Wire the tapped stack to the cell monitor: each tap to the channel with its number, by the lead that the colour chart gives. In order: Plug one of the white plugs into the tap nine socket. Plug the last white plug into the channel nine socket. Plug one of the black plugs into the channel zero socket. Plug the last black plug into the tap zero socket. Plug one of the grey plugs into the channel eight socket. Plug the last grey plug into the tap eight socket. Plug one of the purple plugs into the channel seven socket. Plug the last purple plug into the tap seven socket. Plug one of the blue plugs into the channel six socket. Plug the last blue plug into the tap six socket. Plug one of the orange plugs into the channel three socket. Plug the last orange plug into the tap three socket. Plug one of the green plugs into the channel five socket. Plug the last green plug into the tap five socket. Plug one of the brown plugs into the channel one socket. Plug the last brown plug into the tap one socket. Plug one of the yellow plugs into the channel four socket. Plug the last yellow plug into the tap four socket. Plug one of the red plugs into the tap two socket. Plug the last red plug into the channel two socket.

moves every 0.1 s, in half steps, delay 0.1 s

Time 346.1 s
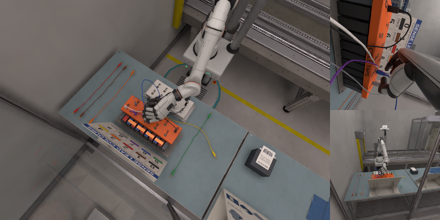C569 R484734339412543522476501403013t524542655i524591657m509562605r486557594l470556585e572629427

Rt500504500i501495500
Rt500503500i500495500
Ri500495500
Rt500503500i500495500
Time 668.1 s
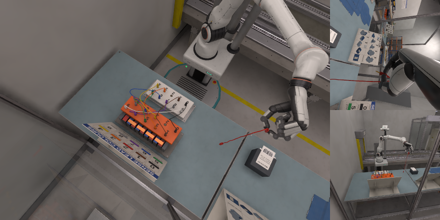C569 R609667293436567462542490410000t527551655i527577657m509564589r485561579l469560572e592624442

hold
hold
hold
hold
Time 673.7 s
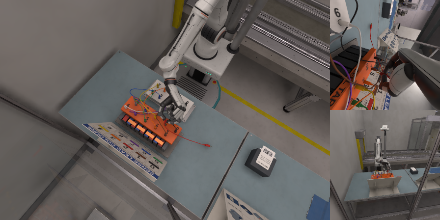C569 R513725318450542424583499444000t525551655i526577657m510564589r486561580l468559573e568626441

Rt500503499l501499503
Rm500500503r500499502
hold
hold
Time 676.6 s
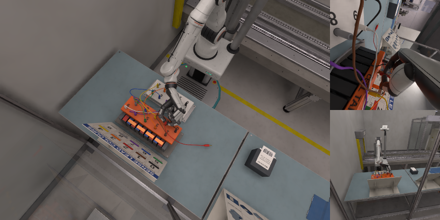C569 R514736318448536423583499444000t525552655i528577658m510564589r486561580l468560573e563629435

R498518506i502481488
R500518504
R500516502
R500520504
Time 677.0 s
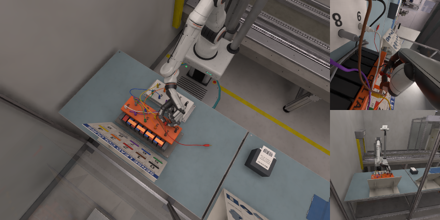C569 R514738318448536422583499444000t523552655i527577658m510564589r486561580l468560573e561629433

R500524506
R500528506
hold
R500520504
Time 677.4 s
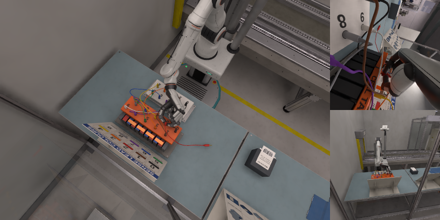C569 R514740319448535422583499444000t519553654i527578658m510564589r486561580l468560573e560630432

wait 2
R500508504t507516492i502483489m500500502r500500501l501499501
R500498504t506506496i500495494m499499507r500499502l502497503
R500498504t504494501i498507498m499499508r500497509l501497509
Rt504490502i497513499m500498512r500498507l501497510
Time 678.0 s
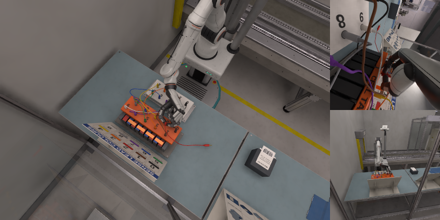C569 R514740319448536423583499444000t521552654i529578658m509563591r486560581l469558574e561630432

R502498504t502489502i497514500m500499511
Rt501494500i497511501r500500503
Rt500499499i497506500r500500503l500500502
R500498502r500500503
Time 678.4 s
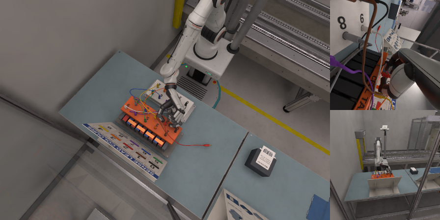C569 R514740319448536423583499444014t524542656i524593656m509562605r486558589l470555583e561630433

Ri499500500r500500503
Ri499499500
Ri500498500r500499502
Ri500497500
hold
R500490500i500497500
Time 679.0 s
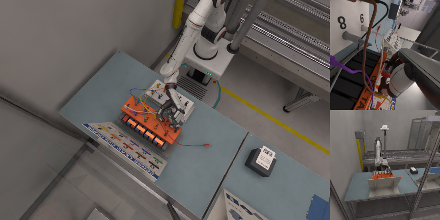C569 R514740319448536423583500444014t524543655i524593657m509562606r486557594l469555585e561630433

R498482498
R496476498
R496474496
R496478498
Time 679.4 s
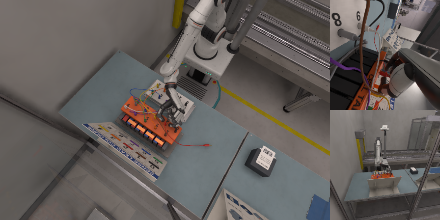C569 R513737319448536423583500444012t524543655i524591657m509562606r486557594l469555585e562629434

R498486498
R500492500
hold
hold
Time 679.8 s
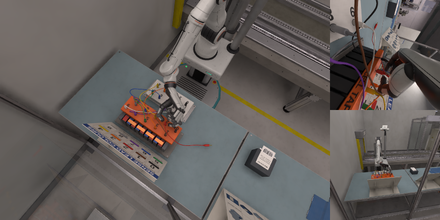C569 R513734318448536423583500444012t524543655i524591657m509562606r486557594l469555585e564628435

Ri500500499
Rt500501500i501497500
Rt500504500i501495500
Rt500504500
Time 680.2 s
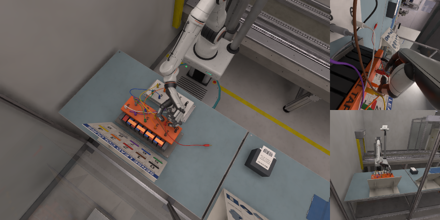C569 R513734318448536423583500444011t524543655i525589656m509562606r486557594l469555585e564628435

Rt500504500i500495500
Rt500503500i500495500
Rt500503500i500495500
Rt500503500i501495500
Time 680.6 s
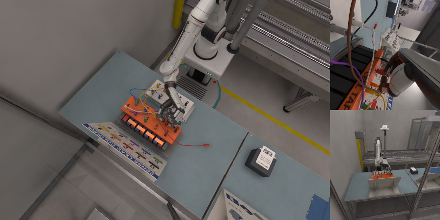C569 R513734318448536423583500444003t525548655i526583657m509562606r486557594l469555585e564628435

Rt500504500i501495500
Rt500504500i501495500
Rt500504500i500495500
Rt500504499i500495499
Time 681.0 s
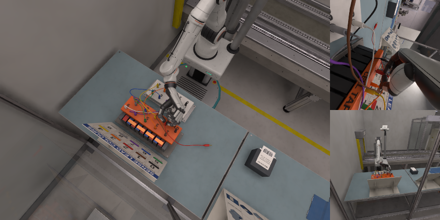C569 R513734318448536423583500444000t524552655i527577657m509562606r486557594l469555585e564628435

Rt500503498i500496498m500500499
Rt501511494i502490494m500500496r500501497l501501497
Rt502517491i503484490m500499495r500500496l501501496
Rt503518490i504483489m500500495r500500496
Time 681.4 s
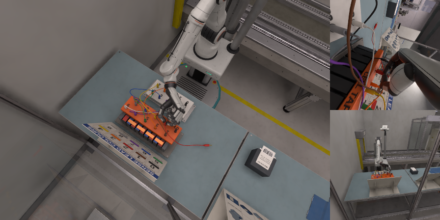C569 R513733318448536423583500444000t525554655i527576657m509561602r486558591l470556582e564628435

Rm500500495r500500496l501501496
Ri502482489m500500496r500500496
Rm500500496r500500496l501501497
Rm500500496r499501496l500501497
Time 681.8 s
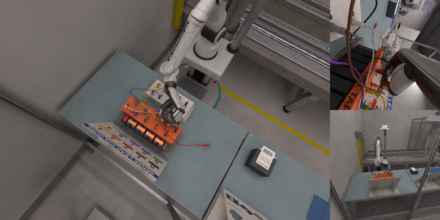C569 R513733318448536423583499444000t524555654i527575657m509561596r486557586l470557578e564628435

Rm500500496r499501496l500501497
R500504504m500500496r500501496l500501497
R500508504m500501497r500501497l500501497
R500512504
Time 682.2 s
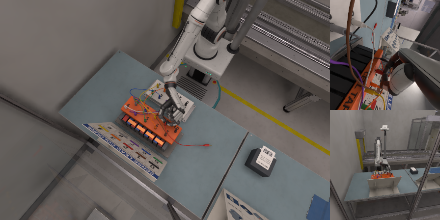C569 R513733318448536422583499444000t525556654i527575657m509562592r486558582l469559574e563628435

R500516504m500502498r499502498l500501498
R500518504
R502520506
R500516504
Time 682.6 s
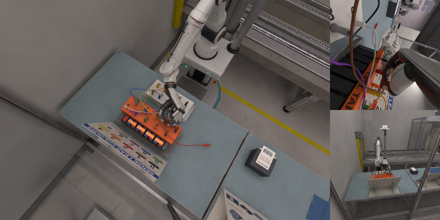C569 R513735317448536422583499444000t524556654i527575657m509564589r486560580l469560572e563629435

R500520504
hold
hold
hold
R502506504t504513494i503485491m500500501r500501501l501499501
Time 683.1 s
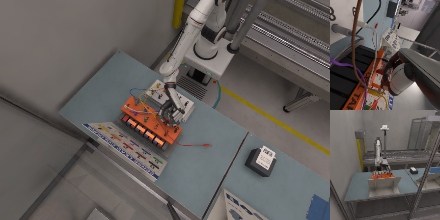C569 R513735318448536422583499444000t523556653i527576657m509564589r486560580l469560572e562629434

R502498504t503503497i501497495m500499507r500499505l502497504
Rt502491502i499510499m500496510r500497512l501498506
R500498504t501487503i498515500m500499513r500499508l501498507
Rt501486504i498515502r500499504l500499504
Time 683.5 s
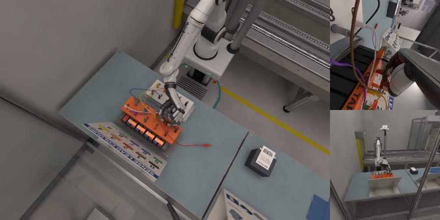C569 R513735318448537423583499444000t524551654i526581655m509561598r486558588l470557577e563629435

Rt500493500i499508501r500500503l500499502
R502498502t500499499i499504500m500500502l500500502
Rr500500503l500500502
Ri500501500l500500502
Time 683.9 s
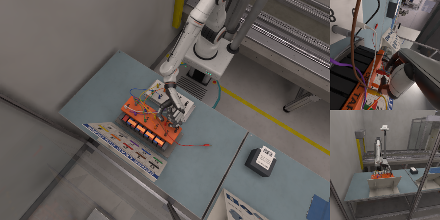C569 R513735318448536423583500444014t524542655i524593657m509562605r486558592l469556581e563628435

Rl501500502
Ri500499500
Rl501499502
R502498504i500498500
R506498510
R510496518
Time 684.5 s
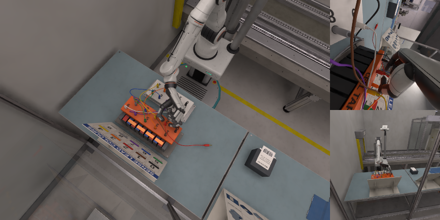C569 R513735318448536423583500444013t524542655i524591657m509562605r486557594l470555585e563628435

R514494524
R518488526502500500500
R520478530508500496500
R522462532512500492500
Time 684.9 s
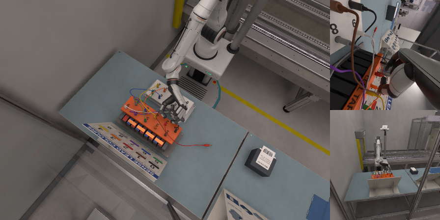C569 R517733323448537423583500444013t524542655i525591657m509562605r486557594l470555585e566627439

R516446524516500488500
R506434512516500488500
R496426498516500490500
R492424490512500492500
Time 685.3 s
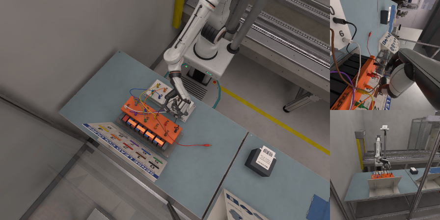C569 R520722328452549428583500444013t524542655i525591657m509562605r486557594l470555585e576623450

R490434486508500494500
R488444486504500496500
R492462490
R494476494500500500500
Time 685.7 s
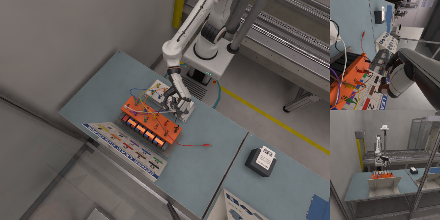C569 R518709325454555431583500444013t524542655i525591657m509562605r486557594l470555585e580623454

R498490498
hold
hold
hold
B499505500
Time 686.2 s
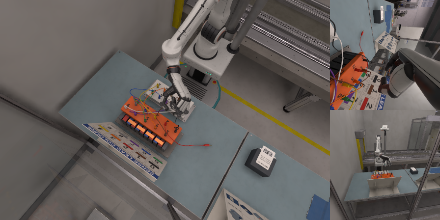C569 R517707324454555431583500444013t524542655i525591657m509562605r486557594l470555585e580622454

B497515500
B495526500
R506498500 B494536500
B493545500
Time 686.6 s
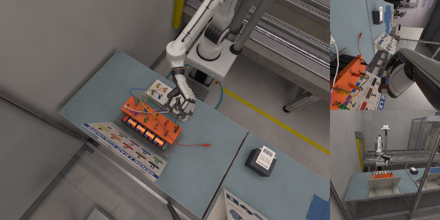C569 R524707321454555430583499445013t524542655i525591657m509562605r486557594l470555585e585622452

B491552500
B489559500
B489563500
B489565500
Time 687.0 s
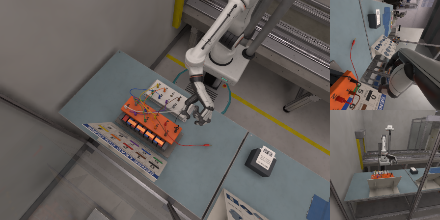C569 R550707311454555430583500444013t524542655i525591657m509562605r486557594l470555585e613622440

B488567500
B488565500
B489563499
B490559499
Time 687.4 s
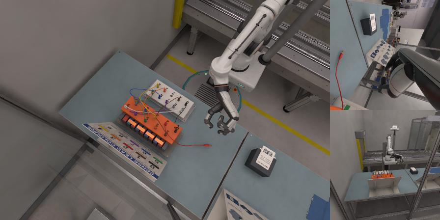C569 R574707301454555431583500444013t524542655i525591657m509562605r486557594l470555585e633622432

B491552500
B492544500
B494535500
B496526500
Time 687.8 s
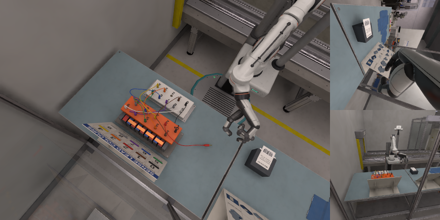C569 R595707292453555431583500444013t524542655i525591657m509562605r486557594l470555585e658622422

B497515500
hold
hold
hold
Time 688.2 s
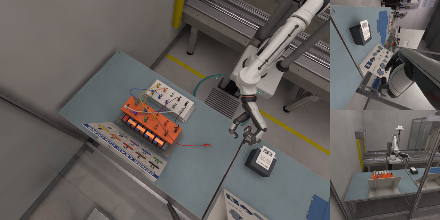C569 R599707291453555431583500444013t524542655i525591657m509562605r486557594l470555585e662622421

hold
hold
hold
R496502504502502494500
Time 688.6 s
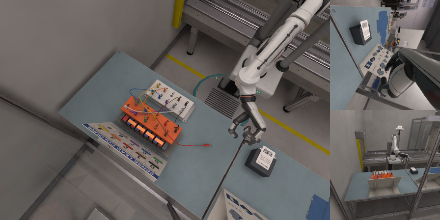C569 R599707291454555431583500444013t524542655i525591657m509562605r486557594l470555585e662622421

R490506506504506488500
R480514508506510478500
R474520510510514466500
R466526512515520458500
